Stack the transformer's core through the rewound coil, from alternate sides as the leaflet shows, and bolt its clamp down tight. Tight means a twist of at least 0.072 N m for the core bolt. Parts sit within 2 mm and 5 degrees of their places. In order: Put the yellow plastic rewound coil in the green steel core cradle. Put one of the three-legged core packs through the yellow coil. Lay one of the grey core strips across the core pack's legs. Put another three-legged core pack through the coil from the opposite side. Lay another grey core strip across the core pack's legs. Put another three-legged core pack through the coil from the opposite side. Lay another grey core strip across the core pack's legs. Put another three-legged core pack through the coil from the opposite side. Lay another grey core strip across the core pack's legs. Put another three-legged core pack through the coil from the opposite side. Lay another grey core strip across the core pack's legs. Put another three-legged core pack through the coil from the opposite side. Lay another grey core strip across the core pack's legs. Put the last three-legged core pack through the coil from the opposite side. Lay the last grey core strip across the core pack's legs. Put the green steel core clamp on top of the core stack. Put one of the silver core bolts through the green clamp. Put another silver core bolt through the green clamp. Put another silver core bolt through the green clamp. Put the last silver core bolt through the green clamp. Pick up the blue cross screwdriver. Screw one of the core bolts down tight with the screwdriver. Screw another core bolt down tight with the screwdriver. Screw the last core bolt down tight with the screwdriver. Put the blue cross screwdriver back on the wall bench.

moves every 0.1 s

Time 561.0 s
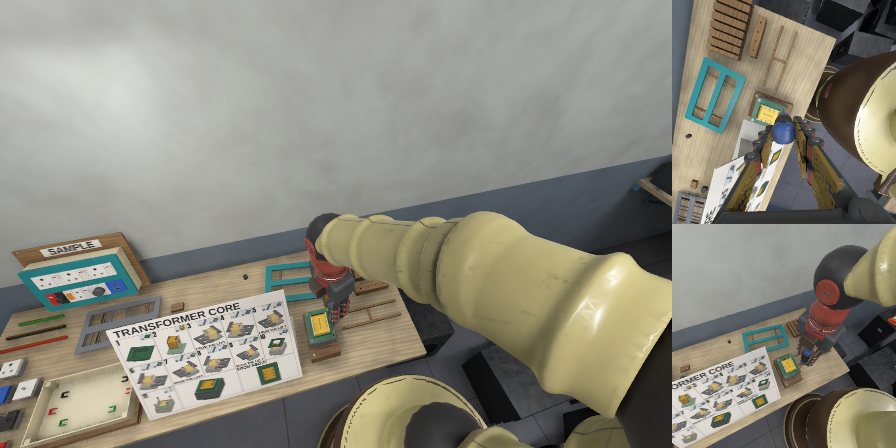C549 R499660324501600500553500415031e546532252

R501503499500555501500
R501503499500555501500
R501503499501555501500
R501503499501555501500
R501503499501555501500
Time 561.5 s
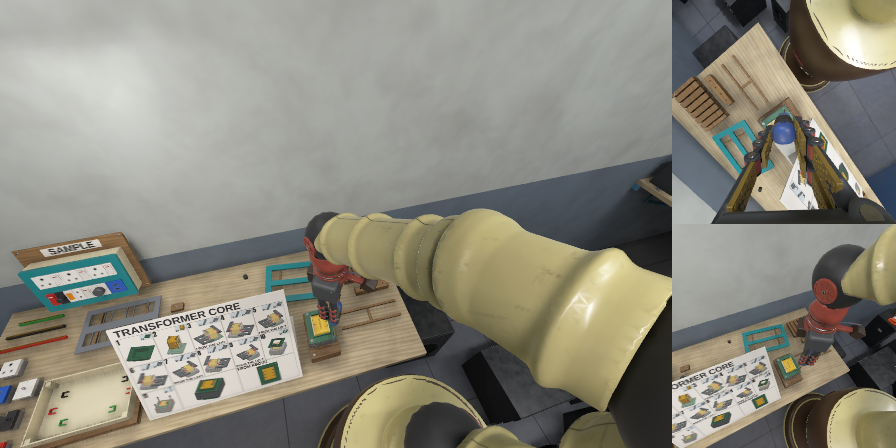C549 R499660324501600500459500409031e546532253

R502503499501555501500
R502503498501555501500
R502503498501556501500
R501503499501556501500
R501503499500555501500
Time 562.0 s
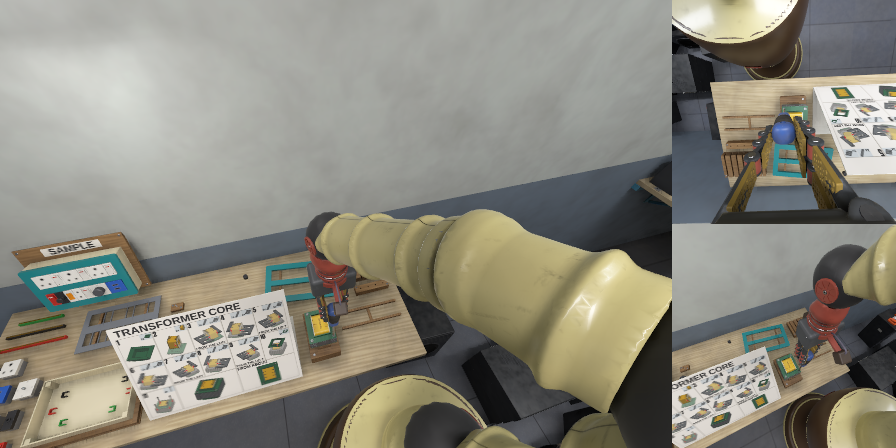C549 R499660324501600500401501484031e546532253

R502502499500555501500
R502502499501555501500
R501502498501555501500
R501502498501555500500
R501502499501556500500
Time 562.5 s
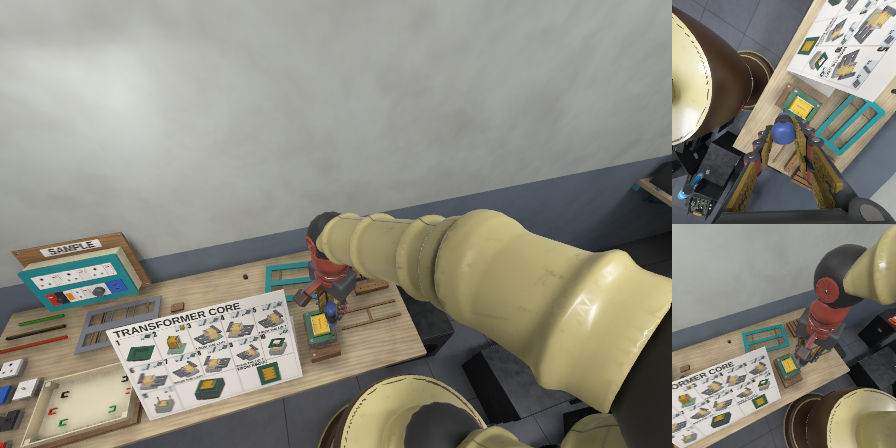C549 R499660324500600500431501572031e546532252

R501502499501556501500
R502502499501555501500
R501502499501555501500
R501502499501555500500
R501502499500552500500
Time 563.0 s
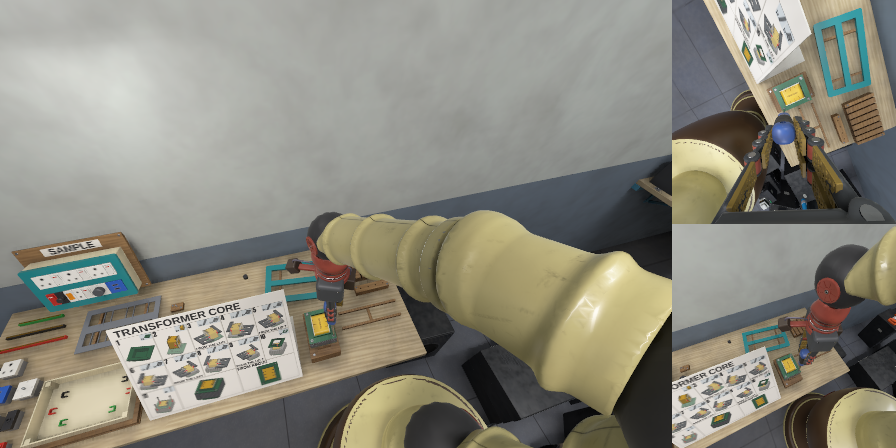C549 R498660324500600500522500598031e546532252

R502502499500534501500
hold
hold
R501502498
hold
